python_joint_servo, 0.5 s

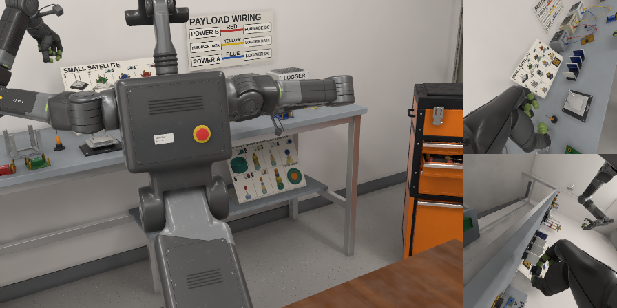R joints 35 86 -45 106 -4 33 -4, 514 -321 862, 93 26 -26, -27 96 0, 10, tips 16 30 124, 16 64 125, 7 45 62, -10 43 56, -22 41 51. L joints 103 56 -34 99 89 -113 18, 450 310 1138, 0 0 -100, -92 40 0, 18, tips 17 -23 107, 17 -70 108, 6 -43 74, -10 -40 66, -22 -39 60. Torso joints 178. Base. Camera -1223 201 1341, 91 -27 -33, -30 -95 -4
right.servo_j([0.613, 1.504, -0.780, 1.854, -0.077, 0.574, -0.074])
right.gripper.move(0.010)
right.move_thumb(0.016, 0.030, 0.124)
right.move_index(0.016, 0.064, 0.125)
right.move_middle(0.007, 0.045, 0.062)
right.move_ring(-0.010, 0.043, 0.056)
right.move_little(-0.022, 0.041, 0.051)
left.servo_j([1.804, 0.971, -0.600, 1.733, 1.551, -1.965, 0.313])
left.gripper.move(0.018)
left.move_thumb(0.017, -0.023, 0.107)
left.move_index(0.017, -0.070, 0.108)
left.move_middle(0.006, -0.043, 0.074)
left.move_ring(-0.010, -0.040, 0.066)
left.move_little(-0.022, -0.039, 0.060)
torso.move(0.178)
base.move(0.000, 0.000, 0.000)

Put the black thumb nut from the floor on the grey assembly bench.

right.servo_j([0.659, 1.439, -0.787, 1.857, -0.201, 0.529, 0.034])
right.gripper.move(0.000)
right.move_thumb(0.016, 0.043, 0.120)
right.move_index(0.016, 0.052, 0.122)
right.move_ring(-0.011, 0.043, 0.056)
right.move_little(-0.021, 0.041, 0.051)
left.move_thumb(0.017, -0.023, 0.106)
left.move_middle(0.007, -0.044, 0.074)
